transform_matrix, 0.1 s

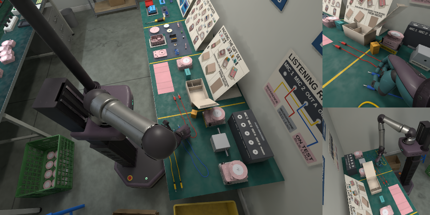R 397 52 26, -22 42 -88, 89 46 0, 0, tips 18 35 106, 19 54 109, 7 43 67, -10 41 60, -22 40 55. Base. Camera 402 -338 997, -12 49 -87, 99 4 -11
matrix: -0.407 0.886 -0.219 0.397 0.783 0.463 0.416 0.052 0.471 -0.002 -0.882 0.026; gripper: 0.000; thumb: 0.018 0.035 0.106; index: 0.019 0.054 0.109; middle: 0.007 0.043 0.067; ring: -0.010 0.041 0.060; little: -0.022 0.040 0.055
base: 0.000 0.000 0.000

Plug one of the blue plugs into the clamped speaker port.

matrix: -0.351 0.917 -0.191 0.403 0.809 0.400 0.431 0.037 0.471 -0.003 -0.882 0.037; thumb: 0.018 0.039 0.105; index: 0.019 0.051 0.107; middle: 0.007 0.044 0.068; ring: -0.010 0.042 0.059
